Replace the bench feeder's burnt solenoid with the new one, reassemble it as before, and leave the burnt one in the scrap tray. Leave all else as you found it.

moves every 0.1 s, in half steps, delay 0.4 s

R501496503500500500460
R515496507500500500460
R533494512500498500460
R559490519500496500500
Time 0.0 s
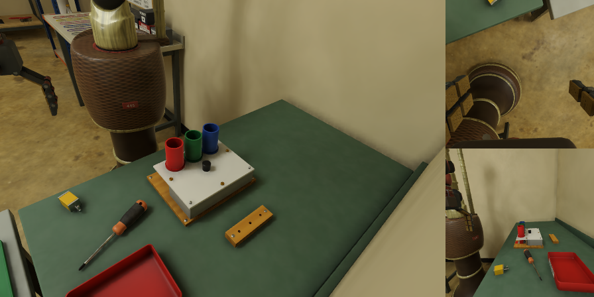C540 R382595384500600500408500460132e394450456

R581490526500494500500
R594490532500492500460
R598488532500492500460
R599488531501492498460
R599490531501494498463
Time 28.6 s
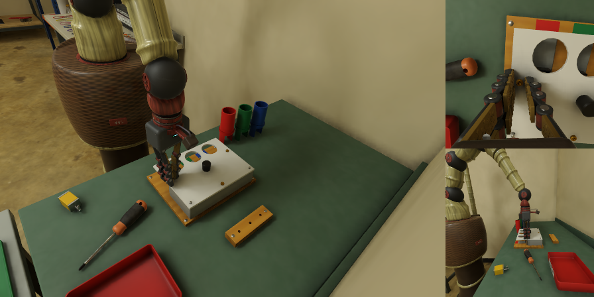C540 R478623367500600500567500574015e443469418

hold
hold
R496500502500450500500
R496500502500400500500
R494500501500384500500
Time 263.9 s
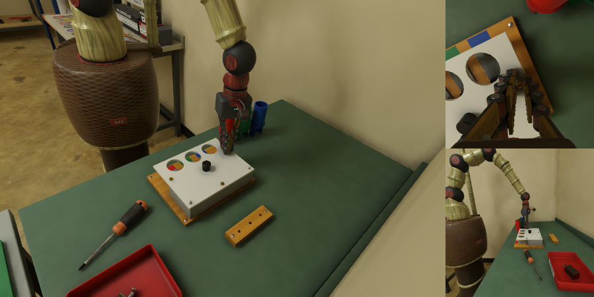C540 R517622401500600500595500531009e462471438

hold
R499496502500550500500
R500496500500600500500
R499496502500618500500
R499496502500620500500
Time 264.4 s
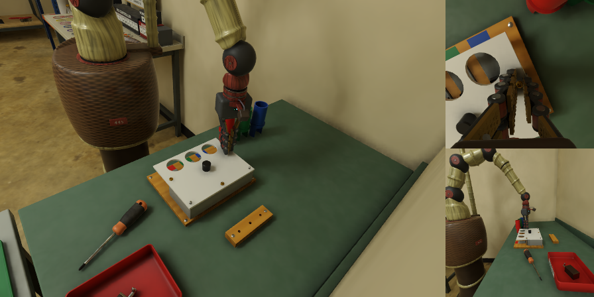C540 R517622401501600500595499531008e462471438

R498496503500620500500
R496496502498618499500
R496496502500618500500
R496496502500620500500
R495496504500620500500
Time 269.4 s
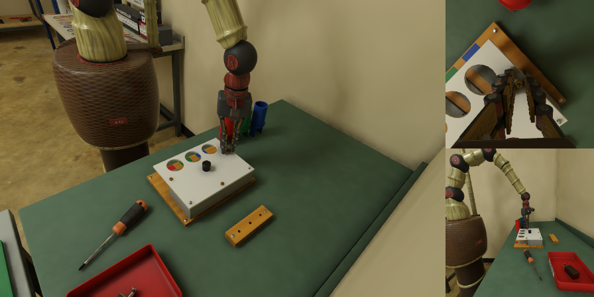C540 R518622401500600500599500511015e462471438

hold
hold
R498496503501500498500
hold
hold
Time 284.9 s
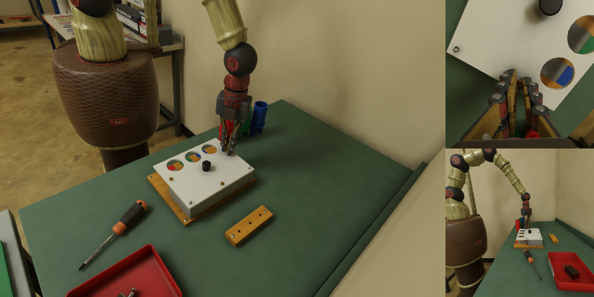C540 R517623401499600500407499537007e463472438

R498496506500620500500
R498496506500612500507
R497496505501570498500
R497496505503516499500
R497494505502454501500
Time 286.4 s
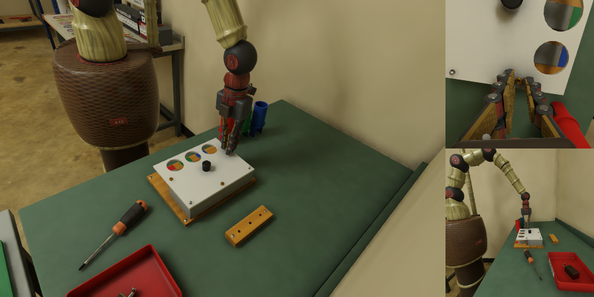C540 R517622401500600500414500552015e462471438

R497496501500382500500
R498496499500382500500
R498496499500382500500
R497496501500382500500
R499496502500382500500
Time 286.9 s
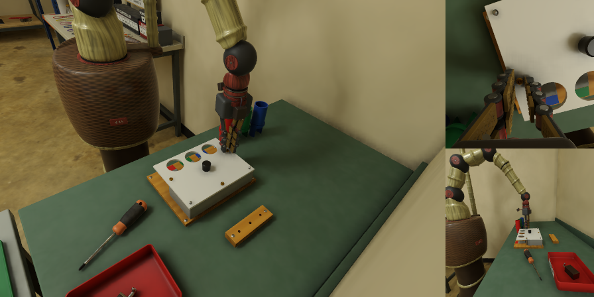C540 R517622401500600500416500446015e462471438

R499496502500382500500
R499498502500382500500
R499498502500382500500
R499496502501384498500
R497494501501384498500
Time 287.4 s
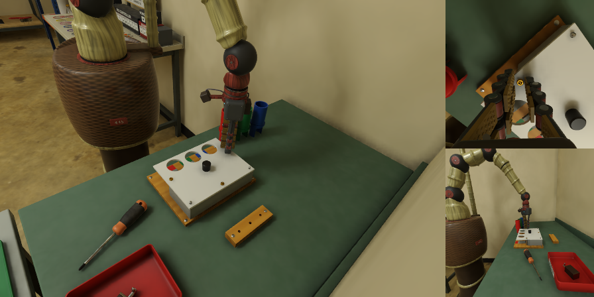C540 R517622401500600499512499401015e462471438

R496496502500382500500
R498496503500382500500
R498498503500382500500
R499498502500382500500
R496500502500390500492
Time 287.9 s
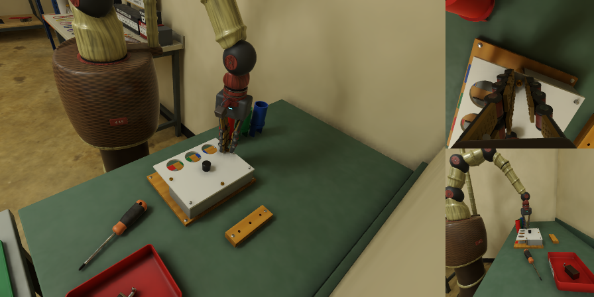C540 R518622401501600500594499467015e462471438

R496500502500432500500
R496500502500476500500
hold
hold
R500498504
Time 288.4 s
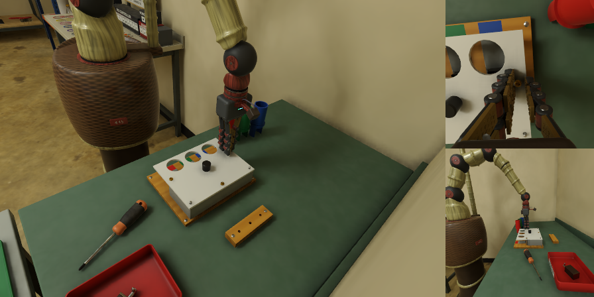C540 R518622401500600500576500566015e463471438

hold
R498498503501500498497
hold
hold
R500498504502552501500
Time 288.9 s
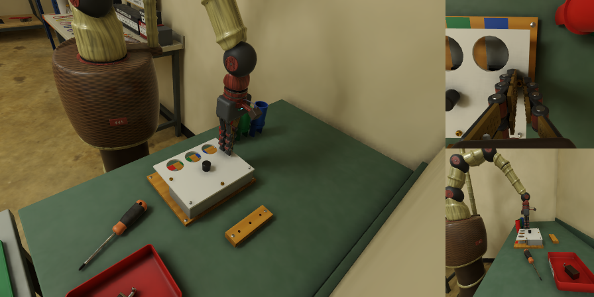C540 R518623401500600500572500569007e463471438

R500498504500600500500
R498498503500618500500
R498498503501620498500
R498498503501620498500
R498498503500620500500
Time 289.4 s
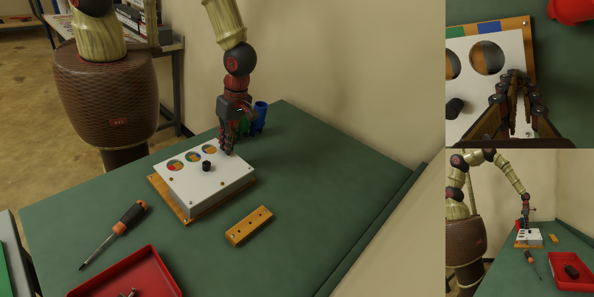C540 R518623401500600500587500549007e463472438

R498498503500622500500
R498498503500622500500
R498498503500620500500
R497498505500620500500
R497498505500620500500
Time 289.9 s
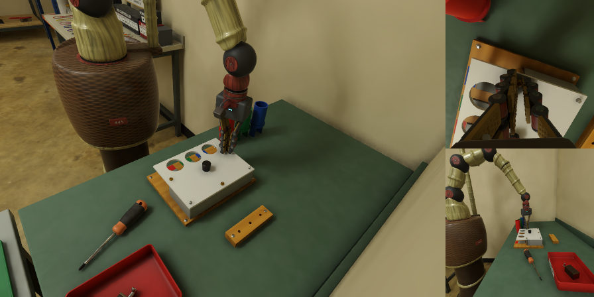C540 R518623400500600499582499443007e463472438

R497498505500620500500
R497498505500620500500
R497498505500620500500
R497498505500620500500
R497498505500616500500
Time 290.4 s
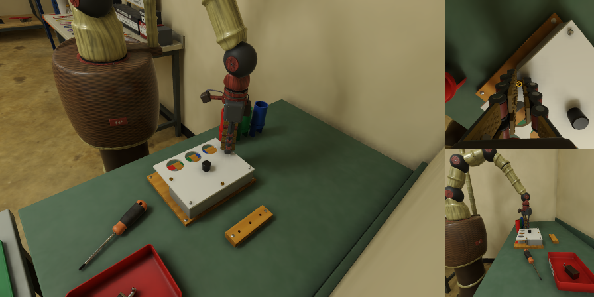C540 R517623400499600499485499401007e463472438

R497498505500588500500
R497498505501558498500
R497498505501544498500
R497498505500542500500
R497498505500540500500
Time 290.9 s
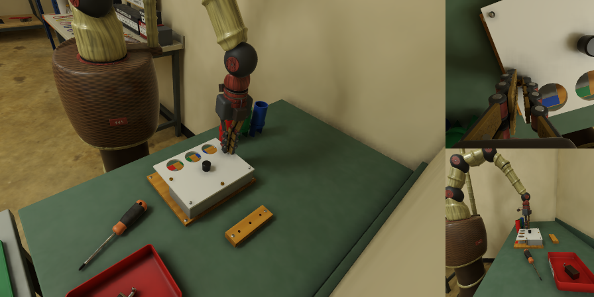C540 R517623400499600500406499466006e463472438

R497498505500546500500
R498498506500574500500
R498498506500604500500
R498498506500618500500
R498498506500620500500
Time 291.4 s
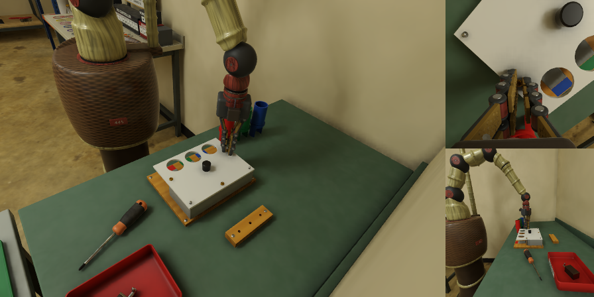C540 R517623400499600500400499506006e463472438

R498496506500620500500
R500498504500620500500
R500498504500620500500
R500498504500612500500
R500498504500572500500
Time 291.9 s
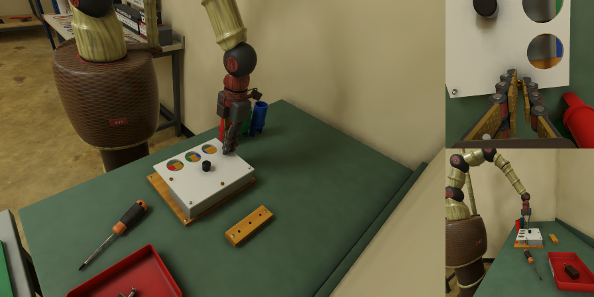C540 R517623401500600500450500587006e463472438

R497496501500488500500
hold
hold
hold
hold
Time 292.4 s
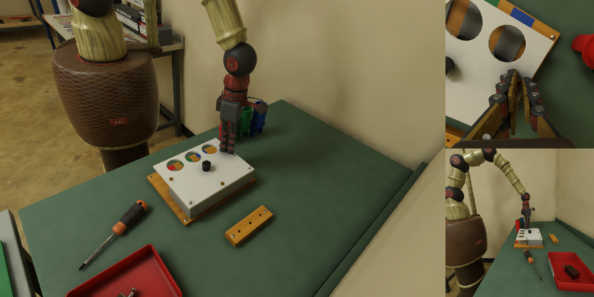C540 R517623401500600500530500595006e463472438

R499496502
R500496504501500498509
hold
R500496504501490498500
R500496504500450500500
R499498502500410500500
R497500501501392498500
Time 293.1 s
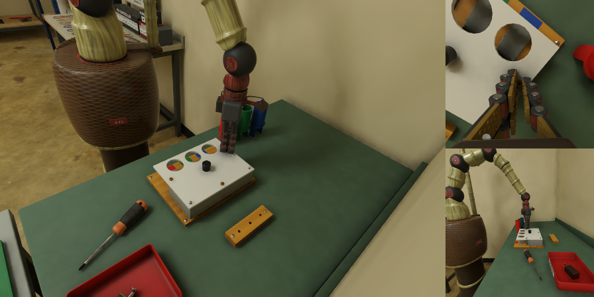C540 R517623401500600500518500598006e463472438

R497500501501394498491
R499500502500432500500
R501500503500474500500
hold
hold
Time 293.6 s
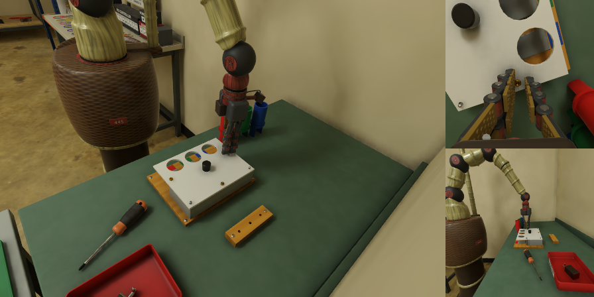C540 R517623401500600500453500588015e463472438

hold
hold
hold
R493498503502526501500
R495498504502552501500
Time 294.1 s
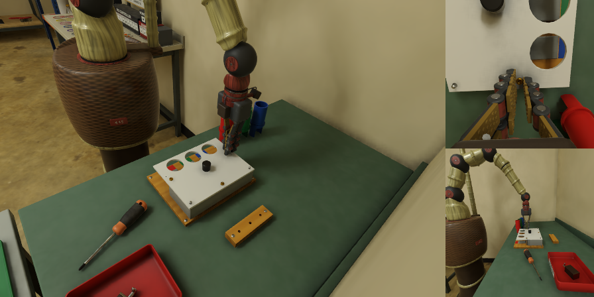C540 R518623401500600500436500576009e463472438

R495498504500554500500
R494498506500542500500
R497498505502524501500
R497498505502510501500
hold
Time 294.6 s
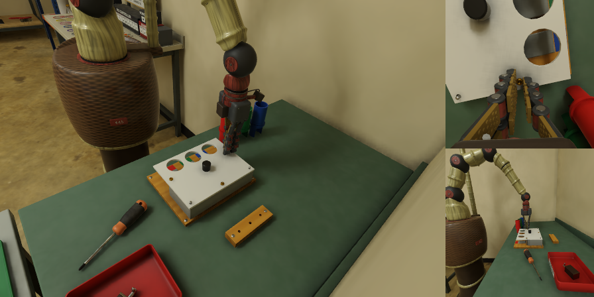C540 R518623401500600500455500589008e463472438

hold
R497496501500500500500
hold
hold
hold
R498498503501500498508
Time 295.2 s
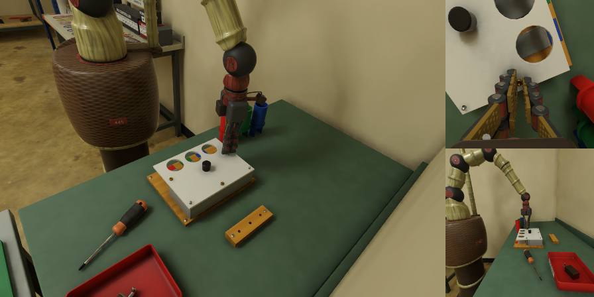C540 R517623401500600500469500595008e463472438

R500498504
hold
hold
R500498504500500500500
hold
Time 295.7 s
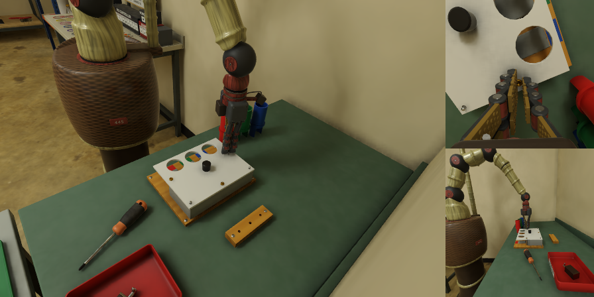C540 R517623401500600500469500595006e463472438

hold
hold
R498500499
R498500496500500500492
hold
R498500499
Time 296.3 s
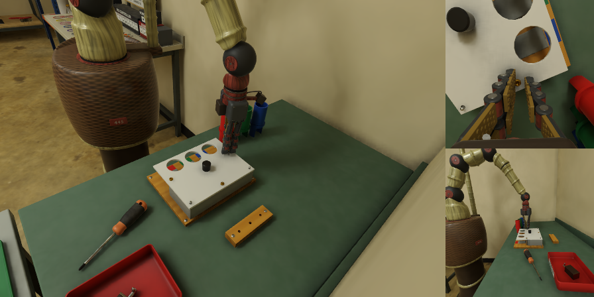C540 R517623401500600500469500595014e463472438

hold
hold
hold
hold
R497498501501500498497
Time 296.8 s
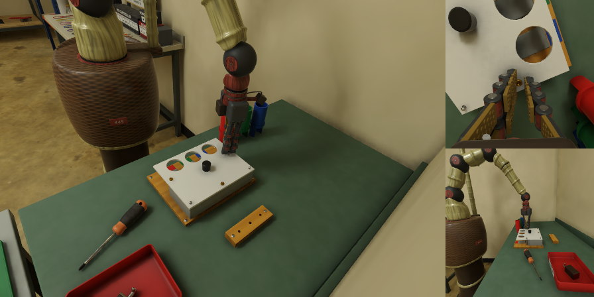C540 R517623401500600500469500595013e463472438

hold
hold
R497498501500520500500
R497498501500540500500
R497498501498546499500
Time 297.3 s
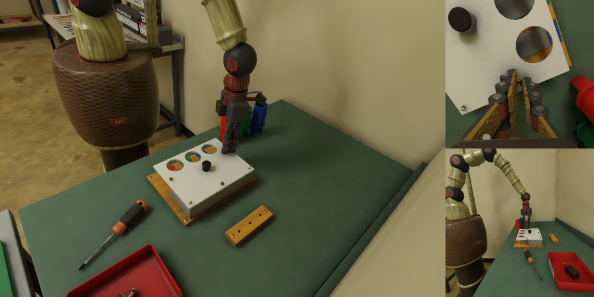C540 R517623401500600501469499595007e463472437

R497498501498546499500
R497498501500546500500
R497498501500544500500
R497500501500528500500
R496500502500512500500
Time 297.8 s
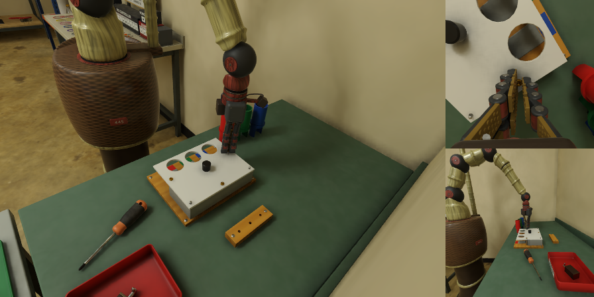C540 R517623401500600500491500600006e463472438

hold
hold
R497496501
hold
hold
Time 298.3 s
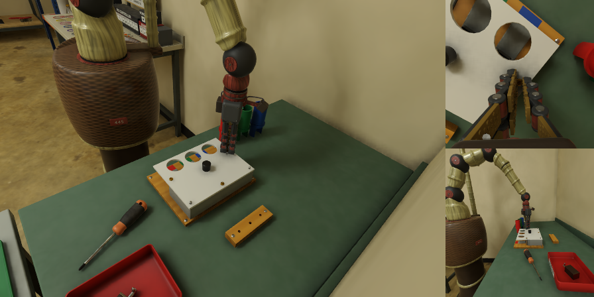C540 R518623401501600500520500598007e463472437

hold
R497498501500500500508
R496498502500498500500
hold
R496500502
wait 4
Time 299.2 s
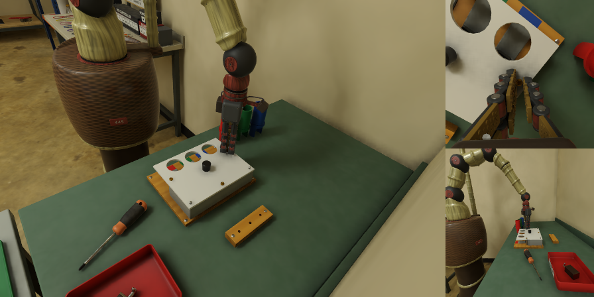C540 R518623401500600500520500598012e463472438

R497478501
R496452502500500500540
R498424511500492500540
R497412527500480500540
R498418551500462500540
R498434573500444500540
